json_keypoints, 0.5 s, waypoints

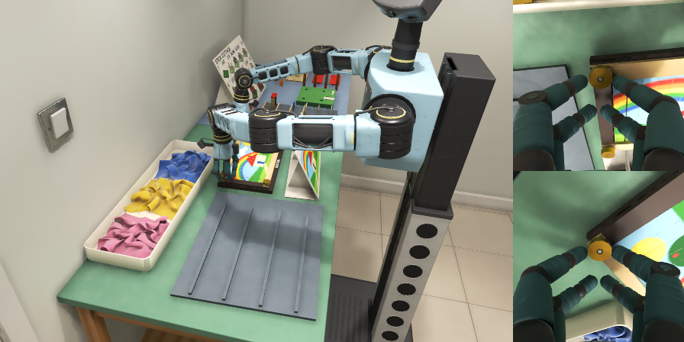R 575 -293 48, 8 11 -99, -83 56 0, 24, tips 18 -19 131, 19 21 131, -19 10 128, -19 -9 128. L 522 8 49, -9 0 -100, -5 -100 0, 25, tips 18 22 131, 19 -19 131, -19 -10 127, -19 10 127. Base. Camera 180 1044 798, 19 -81 -56, -97 -24 2
{"right": {"points": [566.4, -307.1, 167.3, 593.9, -305.8, 48.4, 557.1, -281.0, 48.4], "thumb": [18.2, -19.3, 131.0], "index": [18.6, 21.3, 131.3], "middle": [-18.6, 9.6, 128.0], "ring": [-18.6, -8.9, 128.2]}, "left": {"points": [532.9, 7.6, 168.7, 521.3, -14.4, 49.1, 523.6, 30.8, 49.2], "thumb": [18.2, 22.1, 131.0], "index": [18.6, -19.4, 130.9], "middle": [-18.6, -9.7, 127.5], "ring": [-18.6, 9.9, 127.3]}, "base": [0.0, 0.0, 0.000]}

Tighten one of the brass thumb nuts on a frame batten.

{"right": {"points": [566.4, -306.8, 167.2, 596.6, -307.7, 48.3, 554.6, -278.6, 48.4], "thumb": [18.2, -23.6, 131.1], "index": [18.6, 23.9, 131.4], "middle": [-18.6, 23.0, 131.1], "ring": [-18.6, -22.7, 130.7]}, "left": {"points": [532.6, 7.8, 168.7, 520.9, -17.1, 49.2, 523.9, 33.4, 49.1], "thumb": [18.2, 23.3, 131.0], "index": [18.6, -23.9, 130.9], "middle": [-18.6, -22.7, 130.8], "ring": [-18.6, 23.2, 131.0]}, "base": [0.0, 0.1, 0.000]}
